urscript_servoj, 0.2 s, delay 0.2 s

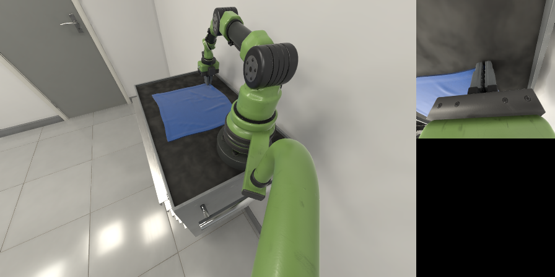R joints 56 80 49 -14 56 -24, 248 -367 16, 4 -5 -100, -74 -67 0, 4. Camera 24 308 401, 20 -60 -78, -95 -31 0
servoj([0.9820, 1.3902, 0.8466, -0.2483, 0.9848, -0.4165])
rq_move(244)

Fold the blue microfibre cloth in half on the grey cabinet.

servoj([0.9598, 1.3395, 0.8942, -0.2520, 0.9933, -0.3961])
rq_move(247)
